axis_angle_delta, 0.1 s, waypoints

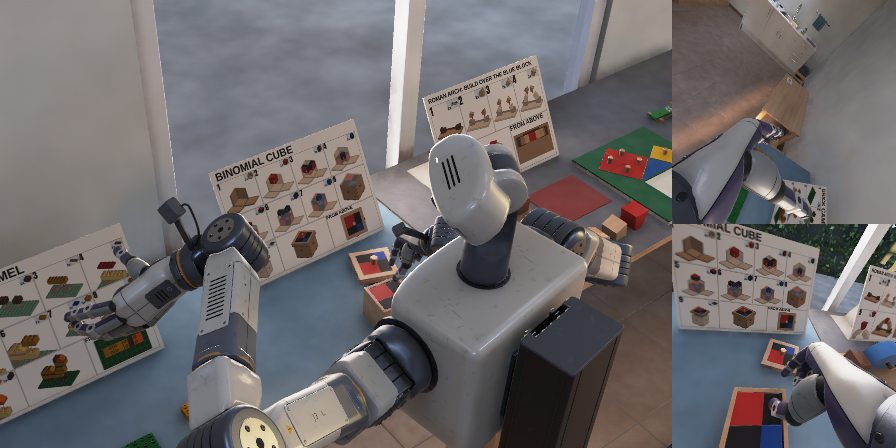R 484 -321 859, 22 29 -93, 80 -60 0, 22, tips 15 21 124, 15 72 125, 6 43 74, -10 40 66, -21 39 59. L 403 438 1355, 93 16 -34, 28 -89 35, 96, tips 15 12 123, 21 -106 124, 4 -106 125, -13 -107 122, -28 -104 102. Base. Camera -484 860 2225, 54 -55 -63, -71 -71 1

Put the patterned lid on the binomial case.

right position: 1.6 -0.8 -0.2; rotation: -0.24 0.16 0.96 10.0; gripper: 2.2; thumb: 0.0 -0.1 0.0; index: 0.0 0.0 0.0; middle: 0.0 0.0 0.0; ring: 0.0 0.0 0.1; little: 0.0 0.0 0.0
left position: 0.0 0.0 -0.1
base: 0.0 0.0 0.0
